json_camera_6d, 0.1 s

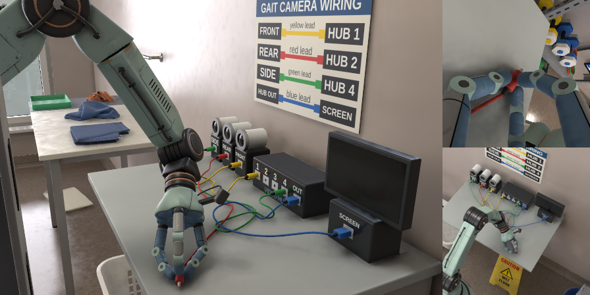R -71 209 707, 5 82 -58, -85 -27 -45, 11, tips 0 -15 146, 9 5 144, -12 8 146. Base. Camera 427, 0 -96 -29
{"arm": {"position": [-0.071, 0.209, 0.707], "rotation": [0.520, -0.514, -0.683, -0.853, -0.266, -0.449], "gripper": 0.011, "thumb": [0.000, -0.015, 0.146], "index": [0.009, 0.005, 0.144], "middle": [-0.012, 0.008, 0.146]}, "base": [0.000, 0.000, 0.000]}

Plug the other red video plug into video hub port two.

{"arm": {"position": [-0.086, 0.208, 0.707], "rotation": [0.503, -0.549, -0.668, -0.857, -0.214, -0.469], "gripper": 0.000, "thumb": [0.000, -0.012, 0.145], "index": [0.008, 0.005, 0.144], "middle": [-0.010, 0.004, 0.145]}, "base": [0.000, 0.000, 0.000]}
